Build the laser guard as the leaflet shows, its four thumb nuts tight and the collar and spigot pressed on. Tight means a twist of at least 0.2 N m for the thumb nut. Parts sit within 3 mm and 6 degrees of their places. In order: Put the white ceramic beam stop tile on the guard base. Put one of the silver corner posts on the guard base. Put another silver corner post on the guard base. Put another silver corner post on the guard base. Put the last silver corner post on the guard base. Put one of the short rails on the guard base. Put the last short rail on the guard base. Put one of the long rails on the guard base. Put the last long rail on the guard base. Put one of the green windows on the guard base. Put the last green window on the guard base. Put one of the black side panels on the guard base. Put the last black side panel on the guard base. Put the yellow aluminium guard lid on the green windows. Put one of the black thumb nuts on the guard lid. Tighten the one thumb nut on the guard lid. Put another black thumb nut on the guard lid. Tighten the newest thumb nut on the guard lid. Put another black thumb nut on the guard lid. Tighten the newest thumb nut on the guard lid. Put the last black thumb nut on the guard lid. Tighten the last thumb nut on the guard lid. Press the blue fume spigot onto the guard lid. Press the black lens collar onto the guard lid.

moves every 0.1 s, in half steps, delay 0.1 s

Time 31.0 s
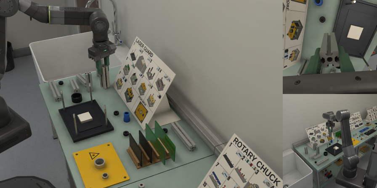C535 R452703581500600501426500433030e363619583

R502496415500530500500
R500498420499528498500
R500498427499524498500
R499496444500518500500
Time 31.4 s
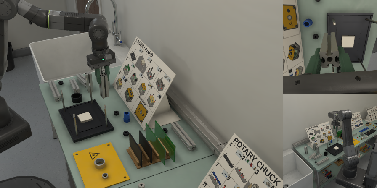C535 R453703563500600500413500450030e365620577

R499496463498512501500
R499498484498506501500
R499498496
hold
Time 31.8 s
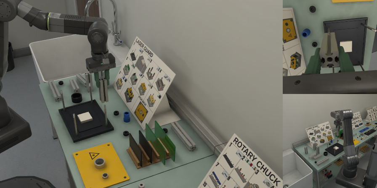C535 R454703556500600500410500457030e366620574

hold
R496506499
R496516499
R497520499
R500518500
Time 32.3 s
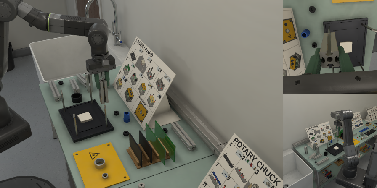C535 R454704556500600500410500457030e366620574

R500510500
hold
hold
hold
